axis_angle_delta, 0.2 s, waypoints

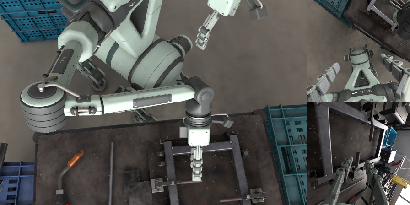R 579 -317 135, 45 -48 -76, 45 -61 65, 40. L 405 -43 328, 0 0 -100, 0 -100 0, 116. Camera 541 -456 919, -21 26 -94, 77 63 0

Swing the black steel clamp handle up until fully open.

right position: 0.1 0.6 -0.5; rotation: -0.93 -0.28 -0.22 6.7
left position: 0.0 0.0 0.0
